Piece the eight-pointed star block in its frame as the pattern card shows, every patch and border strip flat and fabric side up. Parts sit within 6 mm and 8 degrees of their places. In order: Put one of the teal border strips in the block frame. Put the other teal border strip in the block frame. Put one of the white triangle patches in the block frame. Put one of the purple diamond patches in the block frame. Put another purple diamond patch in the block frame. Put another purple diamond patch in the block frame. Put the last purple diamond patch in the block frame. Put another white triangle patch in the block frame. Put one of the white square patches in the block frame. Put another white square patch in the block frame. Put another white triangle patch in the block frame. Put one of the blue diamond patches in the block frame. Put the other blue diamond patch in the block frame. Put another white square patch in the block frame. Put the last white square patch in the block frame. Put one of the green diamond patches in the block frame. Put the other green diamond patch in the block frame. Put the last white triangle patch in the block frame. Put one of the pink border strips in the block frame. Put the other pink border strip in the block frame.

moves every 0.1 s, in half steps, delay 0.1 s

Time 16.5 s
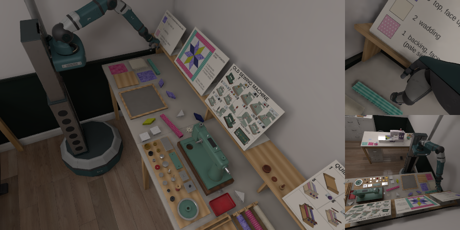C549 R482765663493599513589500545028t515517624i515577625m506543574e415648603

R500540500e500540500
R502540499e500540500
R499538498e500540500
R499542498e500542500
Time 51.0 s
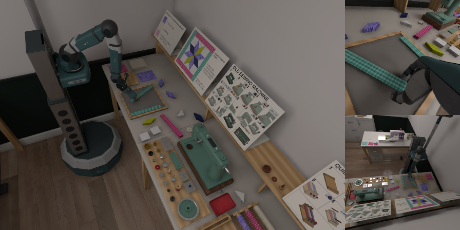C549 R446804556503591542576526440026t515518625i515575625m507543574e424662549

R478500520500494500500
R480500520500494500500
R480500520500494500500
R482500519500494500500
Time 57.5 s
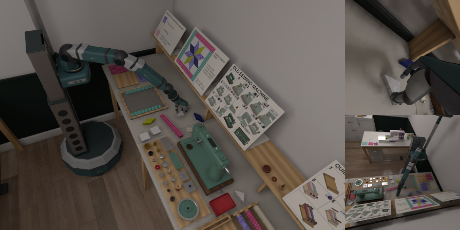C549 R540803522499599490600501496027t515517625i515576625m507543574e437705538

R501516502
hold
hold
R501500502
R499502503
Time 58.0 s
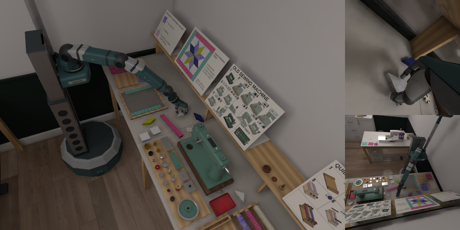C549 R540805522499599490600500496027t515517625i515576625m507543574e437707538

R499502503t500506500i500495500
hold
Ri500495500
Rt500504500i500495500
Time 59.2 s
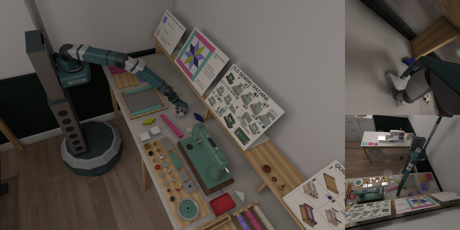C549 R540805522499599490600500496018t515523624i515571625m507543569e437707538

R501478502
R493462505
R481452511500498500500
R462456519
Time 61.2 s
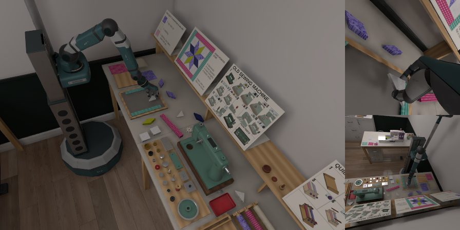C549 R481795553501599490599500512018t515523624i515571625m507543569e422660552

R432498539500492500500
R432500539501490502500
R430504540501490502500
R441518535501492502500
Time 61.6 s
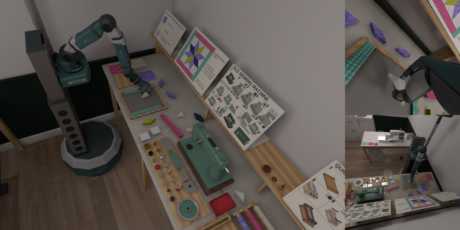C549 R467795561502599490598500519018t515523624i515571625m507543569e420656557

R460538524500494500500
R480548513500496500500
R493542505
R499528503503502501500
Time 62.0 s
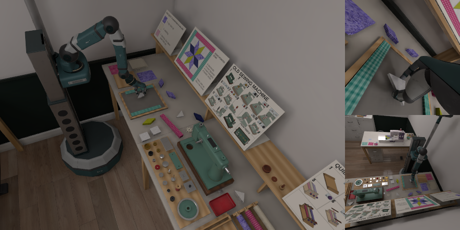C549 R462803564502599490598500522018t515523624i515571625m507543569e424663559

R501512502504506500500
R501502502507510501500
R498500501510514502500
R498500501512518501500
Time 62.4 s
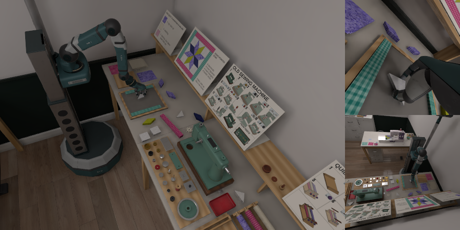C549 R462805565501600495599500515018t515523624i515571625m507543569e425665559

R497500499513518501500
R499500498513518501500
R500500500513520501500
R500500500513520501500
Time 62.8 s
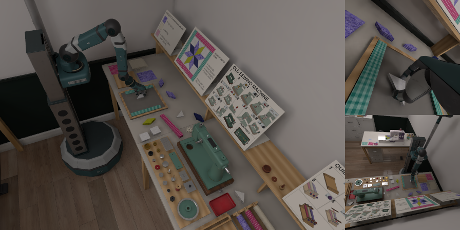C549 R461805565500600504600500501018t515523624i515571625m507543569e426665558

R498500501513520501500
R497500499514518498500
R499500498514518498500
R497500499514518498500
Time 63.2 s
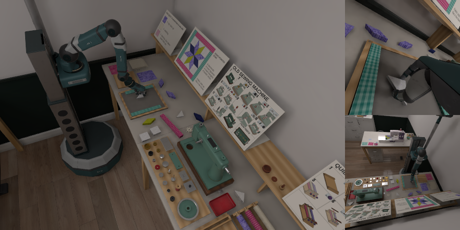C549 R461805566502599514599500487017t515524624i515570625m507543569e426666558

R497500499514518498500
R496502500514518498500
R496502500514518496500
R498500501515518495500
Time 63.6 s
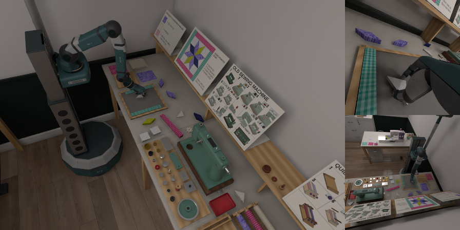C549 R460805566507597524597500474017t515524624i515570625m507543569e427667557

R498500501515518495500
R496502502515518495500
R496502500515518494500
R496500500515516494500
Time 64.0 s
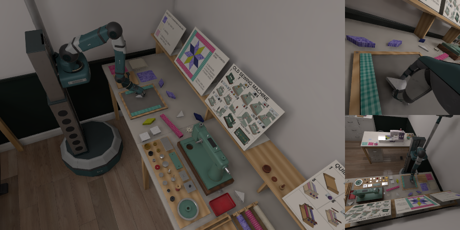C549 R460805566514593533592500462017t515524624i515570625m507543569e428669557

R496500502515516494500
R496502502516516493500
R496502502516516491500
R496502502516514491500
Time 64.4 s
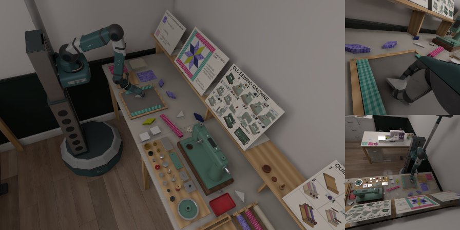C549 R460805567523588541587500451017t515524624i515570625m507543569e430673557

R495502502516514491500
R495502502517514488500
R495502502517514488500t499503500m500501499
R495504502517512488500
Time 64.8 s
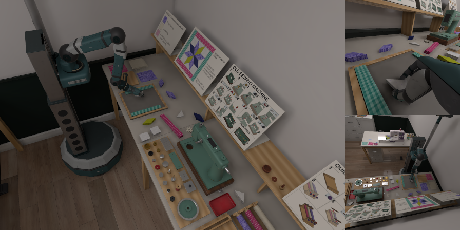C549 R459805568534581548582500443017t515525624i515570625m507544569e432678557

R495504502517512488500
R495504502516512486500t500503499i501497500
R495502502516510486500t501503499i500497500
R496502502513508490500
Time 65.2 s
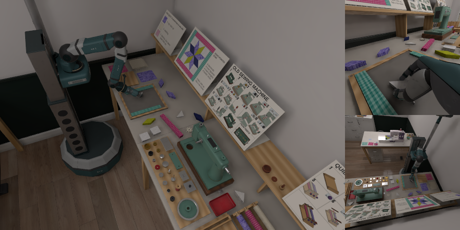C549 R459805569545571554577500436013t515527624i516567625m507544568e435685558

R498502501510506493500
R498502501507504495500
hold
hold
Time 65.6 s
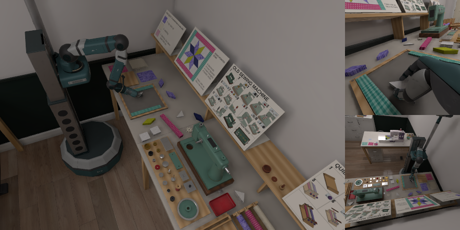C549 R458806569549567556575500434013t515528624i515567625m507544568e435688558

hold
R500494500
R499490503i501497500
R496488511500496500500t500502500
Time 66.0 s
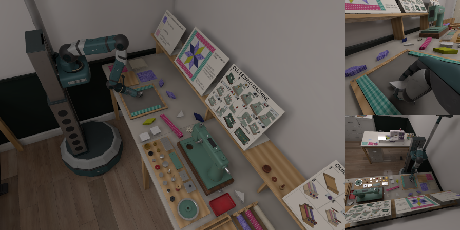C549 R458804569549567556575500434013t515528624i515567625m507544568e435687558

R495488518500494500500
R495492524500494500500i500497499
R497498523500494500500t500503500
R498502521500494500500
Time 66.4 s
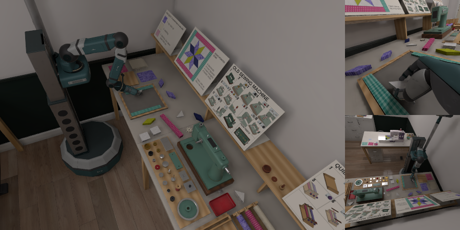C549 R457803573547567558578500437012t515527624i516566625m507544568e434686562

R498500514
R499500507500498500500
hold
hold
hold
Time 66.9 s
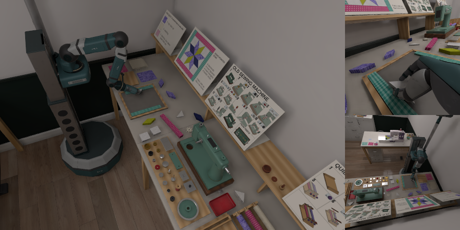C549 R457803575546567559579500439012t515527624i516566625m507544568e434686563

Rt500502500i500498500
Rt500499500i500499500
Rt500498500i500502500
Rt500496500i500504500
hold
Rt500497500i500502500m500500502
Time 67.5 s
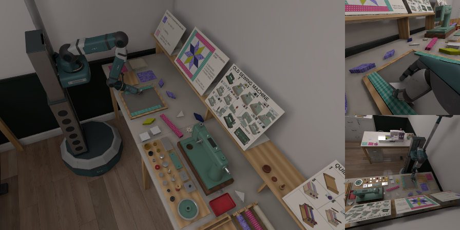C549 R457803575546567559579500439018t515524625i516570625m507544568e434686563

Ri500501500m500499504
Rm500499505
hold
Rm499500502
hold
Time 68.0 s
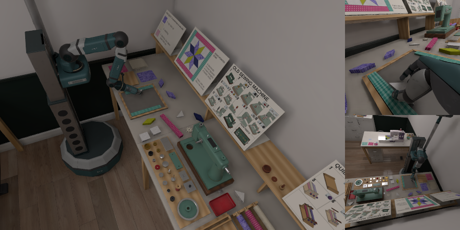C549 R457803575546567559579500439019t515523625i516571625m506543573e434686563

hold
R505500502m500500501
R511500506500498500500
R517500508
R522500510500498500500
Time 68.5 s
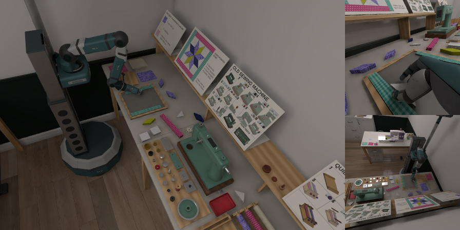C549 R459803576545567559579500439019t515522625i516571625m506543574e434685564

R524498509500498500500
R522498510
R517500508
R511500504
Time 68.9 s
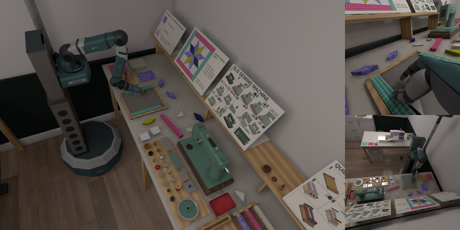C549 R463803578545567560580500440019t515522625i516571625m506543574e434684565

hold
R502500499
R501500497
R503500497
R502500495
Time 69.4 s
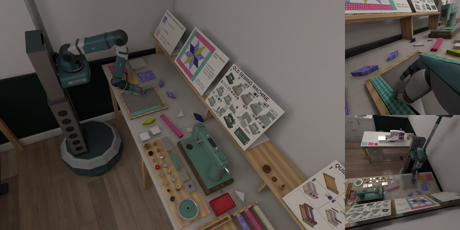C549 R464803578545567559580500440019t515522625i516571625m506543574e434684564

hold
R501500497
R501500497500500500500
hold
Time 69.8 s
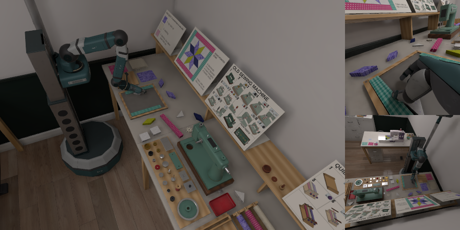C549 R465803577545567559580500440019t515522625i516571625m506543574e434684564

hold
hold
R496498495501502506500
R493496490499502512500
R488494483495502519500
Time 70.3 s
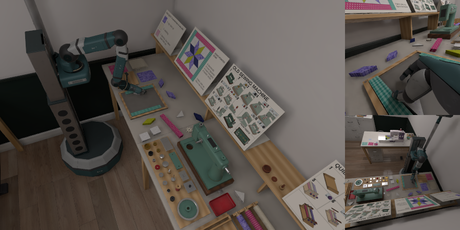C549 R464803576544568559579502439019t515522625i516571625m506543574e433681563

R482496479496504526500
R479496477496504530500
R480496474495504533500
R480500478494504531500
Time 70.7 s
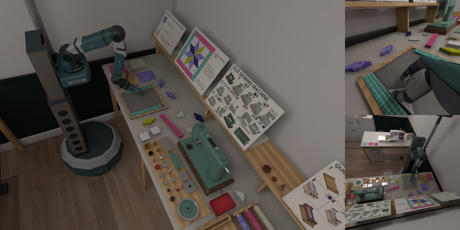C549 R460803572532577556576514437019t515522625i516571625m506543574e429671560

R482504484497502528500
R487506490496500521500
R490504493497500517500
R497502497
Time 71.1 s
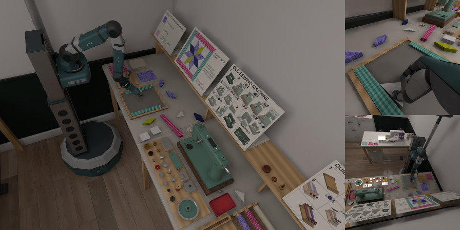C549 R456804569518583553572526435019t515522625i516571625m506543574e426666558

R498500501499498503500
R498502505
R496500506500498500500
R496500506500498500500
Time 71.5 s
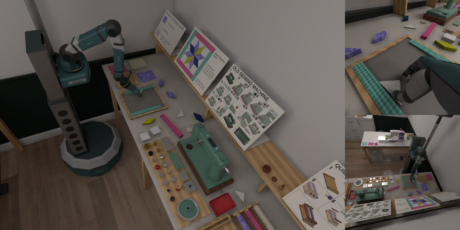C549 R455804570516583553572528436019t515522625i516571625m506543574e426666559

R496500506
R496500506500498500500
R498500505
Ri499500500
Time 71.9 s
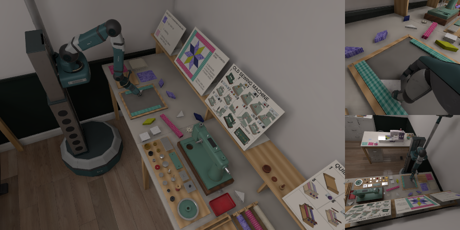C549 R454804571515583553572527437019t515522625i516571625m506543574e426666559

hold
hold
R502486495500502500500
R507470490i500499500
R519456489496496500500
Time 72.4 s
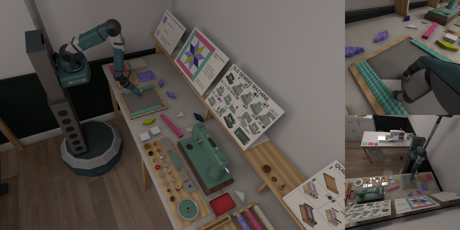C549 R455802570515583553572528436020t515522625i515572625m506543574e424663559

R531454491491490500500t500494500i500505500
R542468497488482497500t500490500i500509500
R547486503485478496500
R551496506483474497500
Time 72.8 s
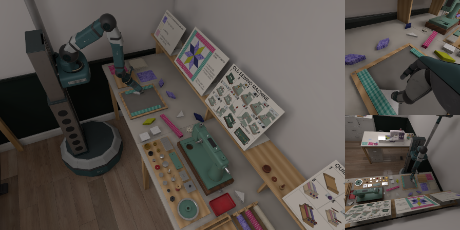C549 R462795569512587548578522441030t515516625i515578625m506543574e420657558

R550500504483474497500i500502500
R548500505483474497500
R550498504483474497500
R550496504483474497500
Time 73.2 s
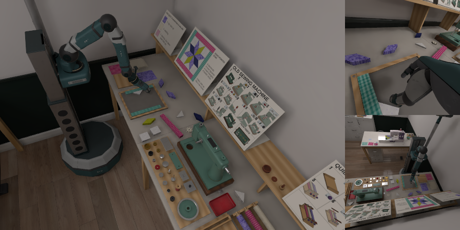C549 R472795570506592539588514455034t515513625i515581625m506543574e421658558

R548496505483474497500
R547498508483474497500
R547498508483474497500
R547498508483474497500
